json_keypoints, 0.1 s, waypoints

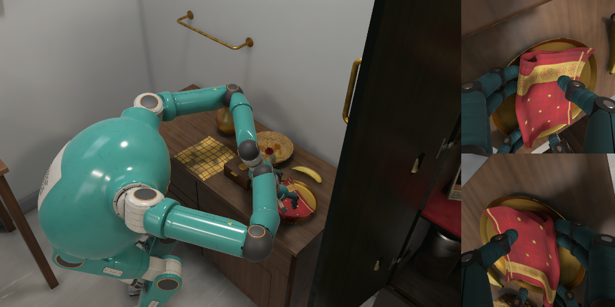R 572 -74 43, 39 10 -92, -88 -24 -40, 47, tips 0 -35 145, 12 27 146, -12 32 147. L 540 47 43, 38 9 -92, 89 23 39, 48, tips 0 34 146, 12 -30 146, -12 -32 147. Base. Camera 270 -1040 1213, 8 74 -67, 99 -12 -1
{"right": {"points": [525.0, -86.3, 152.6, 601.5, -66.4, 56.3, 542.0, -82.3, 29.2], "thumb": [0.0, -34.6, 145.4], "index": [11.5, 27.5, 146.0], "middle": [-11.5, 32.1, 146.7]}, "left": {"points": [494.1, 35.9, 153.2, 570.2, 55.0, 56.3, 509.9, 39.5, 29.6], "thumb": [0.0, 33.8, 145.5], "index": [11.5, -29.6, 146.2], "middle": [-11.5, -32.4, 146.6]}, "base": [0.0, 0.0, 0.000]}

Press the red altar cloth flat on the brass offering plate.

{"right": {"points": [526.6, -85.9, 153.0, 603.9, -65.7, 55.9, 536.8, -83.5, 27.7], "thumb": [0.0, -35.1, 145.3], "index": [11.5, 40.2, 146.6], "middle": [-11.5, 34.9, 146.1]}, "left": {"points": [495.1, 36.7, 154.5, 571.7, 55.4, 56.8, 505.4, 38.8, 29.4], "thumb": [0.0, 35.0, 145.5], "index": [11.5, -37.2, 147.0], "middle": [-11.5, -34.6, 146.8]}, "base": [-0.2, 0.3, 0.001]}
